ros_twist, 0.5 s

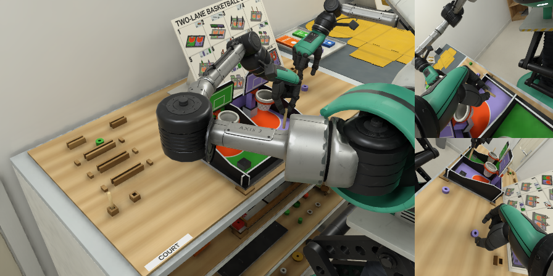R 490 -336 71, -7 1 -100, 17 99 0, 25, tips 15 19 125, 15 75 126, 6 43 74, -10 40 66, -21 39 59. L 364 -40 131, -10 -4 -99, 41 91 -8, 0, tips 15 -38 124, 16 -56 125, 7 -45 64, -10 -42 57, -22 -41 51. Base. Camera -109 700 707, 57 -54 -62, -69 -72 0

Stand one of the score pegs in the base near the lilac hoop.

right_twist: {linear: {x: 0.000, y: 0.000, z: 0.000}, angular: {x: 0.00, y: 0.00, z: 0.00}}
right_gripper: {position: 0.025}
right_thumb: {thumb_x: 0.000, thumb_y: 0.000, thumb_z: 0.000}
right_index: {index_x: 0.000, index_y: 0.000, index_z: 0.000}
right_middle: {middle_x: 0.000, middle_y: 0.000, middle_z: 0.000}
right_ring: {ring_x: 0.000, ring_y: 0.000, ring_z: 0.000}
right_little: {little_x: 0.000, little_y: 0.000, little_z: 0.000}
left_twist: {linear: {x: 0.005, y: -0.123, z: -0.035}, angular: {x: 0.00, y: 0.00, z: -0.01}}
left_gripper: {position: 0.000}
left_thumb: {thumb_x: 0.000, thumb_y: 0.000, thumb_z: 0.000}
left_index: {index_x: 0.000, index_y: 0.000, index_z: 0.000}
left_middle: {middle_x: 0.000, middle_y: 0.000, middle_z: 0.000}
left_ring: {ring_x: 0.000, ring_y: 0.000, ring_z: 0.000}
left_little: {little_x: 0.000, little_y: 0.000, little_z: 0.000}
cmd_vel: {linear: {x: 0.000, y: 0.000}, angular: {z: 0.000}}
